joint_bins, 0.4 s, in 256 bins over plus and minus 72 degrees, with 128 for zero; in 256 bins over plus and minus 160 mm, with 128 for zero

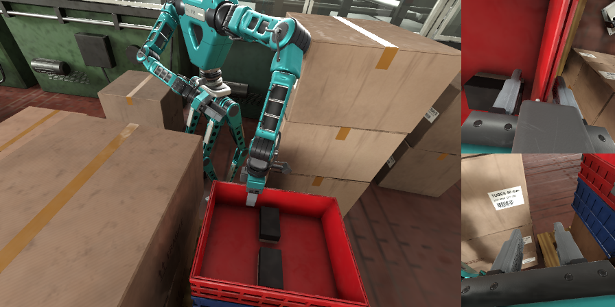R joints 46 -7 -96 85 -87 34 -60, 150 284 870, -48 77 -42, 82 57 11, 47. L joints -59 103 -2 72 130 -38 -76, 272 629 779, 0 -1 -100, -71 -71 1, 50. Torso joints 228. Camera 629 905 1349, -50 -56 -66, -79 61 7

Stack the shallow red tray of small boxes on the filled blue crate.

128 128 128 128 128 128 128 128 135 128 122 130 126 128 130 141 128
